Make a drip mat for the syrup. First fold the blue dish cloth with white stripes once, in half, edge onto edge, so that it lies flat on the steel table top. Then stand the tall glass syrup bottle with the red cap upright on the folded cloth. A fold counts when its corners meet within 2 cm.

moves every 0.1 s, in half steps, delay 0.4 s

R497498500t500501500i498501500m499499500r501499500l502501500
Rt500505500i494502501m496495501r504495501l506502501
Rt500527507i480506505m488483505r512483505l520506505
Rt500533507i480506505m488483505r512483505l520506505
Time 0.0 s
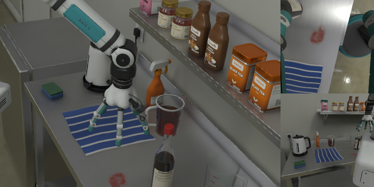C532 R501719547500600500405500530158t500410647i585472647m553573647r447573647l415472647e416600555

Rt500533504i480507503m488483503r512483503l520507503
Rt500532500i480507502m488483502r512483502l520507502
Rt500525497i480507500m488483500r512483500l520507500
Rt500518496i480506499m488483499r512483499l520506499
Rt500513494i481506497m488483497r512483497l519506497
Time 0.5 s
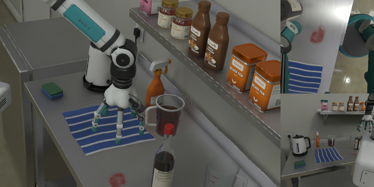C532 R501719547500600500405500530127t500433653i570477651m543560651r457560651l430477651e416600555

Ri481506496m488484496r512484496l517505496
Ri481506495m489485496r511485496l513504496
Ri482506493
Ri483506492m496495498r504495498
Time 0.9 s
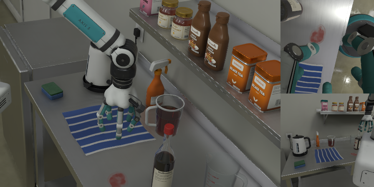C532 R501719547500600500405500530071t500468651i546485652m529539652r471539652l454485652e416600555

Ri483506491
Ri484505490
Ri485505489
R497498500i486504488
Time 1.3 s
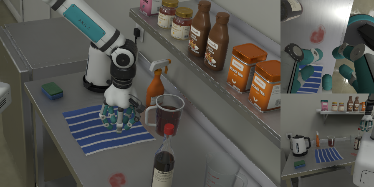C532 R501719547500600500405500530036t500475647i523492646m516522648r484522648l472491647e416600555

Ri487504487
Ri488504486
Ri489504485
Ri490503485
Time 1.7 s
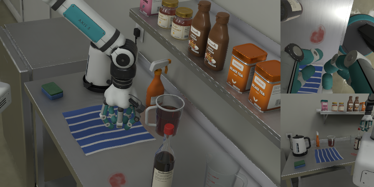C532 R501719547500600500405500530033t500475647i503499634m514520646r486520646l473491647e416600555

R496498505500502500500i491503484
R493500520500508500500i494502487
R487504540500516500500i497501489
R482510567500526500500i499500492
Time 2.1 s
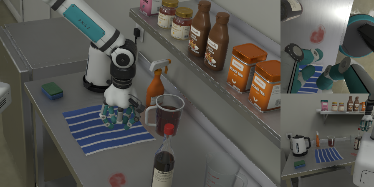C532 R500719547500600500405500530033t500475647i486505616m514520646r486520646l473491647e416600555

R476512589500536500500i500500493
R470514603500542500500i501500495
R468516609500544500500
R469518612501546498500
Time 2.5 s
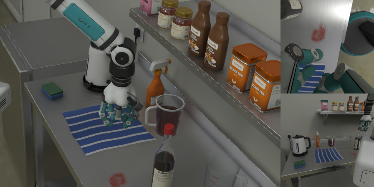C532 R499719552500600500407500536033t500475647i479507601m514520646r486520646l473491647e415599557

R470516613501548498500
R469516612502548501500
R469518612502546501500
R469518612501546498500
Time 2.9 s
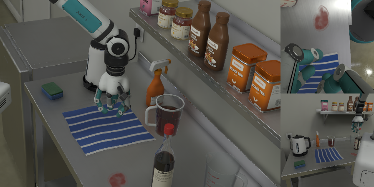C532 R494723573500600499421500562033t500475647i480507594m514520646r486520646l473491647e413598563

R470516607501548498500
R469522592502550501500
R470530567502550501500
R468538529503550500500
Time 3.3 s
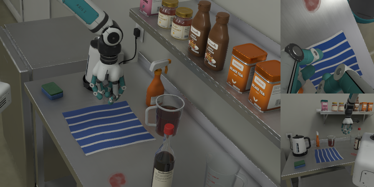C532 R488727598500600499448501585033t500475647i480507593m514520646r486520646l473491647e413599572

R469546494503550500500
R470554460503548500500
R472556441501546498500
R477548440500538500500
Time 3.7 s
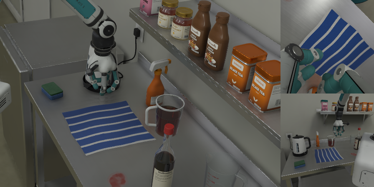C532 R480733619500600499486501599033t500475647i480507593m514520646r486520646l473491647e415602581

R483536452500530500500
R488522469500518500500
R492512484500510500500
R496504492
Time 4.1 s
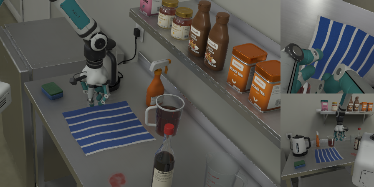C532 R475744612500600500518500598033t500475647i480507593m514520646r486520646l473491647e417603581

hold
R498498499
hold
hold
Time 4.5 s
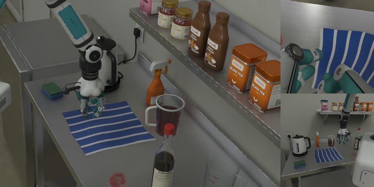C532 R472749605500600500534500594033t500475647i480507593m514520646r486520646l473491647e419604579

R498508499e500510500
R498524499e500524500
R498538499e502538501
R498548499e506544502
R498548499e506544502
